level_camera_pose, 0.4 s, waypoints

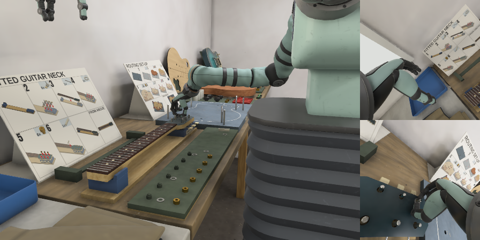R -6 283 1213, -2 100 -1, -71 -1 70, 5, tips 15 25 91, 16 49 92, 6 37 55. L -227 -60 631, 0 100 0, 94 0 -34, 70, tips 12 2 105, 18 -80 105, 3 -81 105. Base. Camera 329, 0 24 97, 100 0 0
R499571553498600499429499570005t500500500i500500500m500500500 L443485408500600500594500466070t500500500i500500500m500500500 B500500500

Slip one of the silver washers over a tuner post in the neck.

R499571553498600499429499570000t500505498i501495498 L443485408500600501594500467070t500499500
